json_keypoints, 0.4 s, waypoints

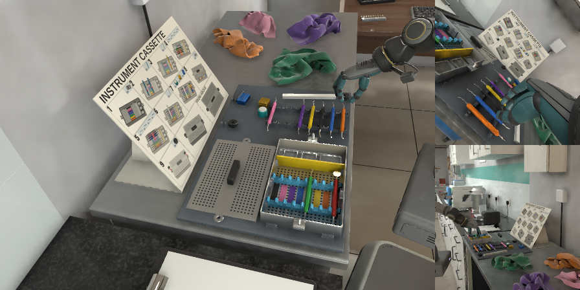R 376 1 96, 13 4 -99, 94 30 14, 13, tips 12 27 105, 18 52 105, 3 52 105. Base. Camera 189 779 642, 48 -57 -67, -82 -56 -11
{"arm": {"points": [360.2, -4.8, 214.7, 360.9, -4.3, 93.6, 391.8, 5.4, 98.2], "thumb": [12.4, 26.7, 104.9], "index": [18.2, 51.9, 105.2], "middle": [3.3, 52.3, 105.2]}, "base": [0.0, 0.0, 0.000]}

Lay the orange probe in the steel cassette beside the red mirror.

{"arm": {"points": [359.7, -4.5, 146.5, 360.5, -4.0, 25.4, 391.2, 5.6, 30.0], "thumb": [12.5, 26.7, 104.9], "middle": [3.3, 52.3, 105.5]}, "base": [0.1, 0.0, 0.000]}
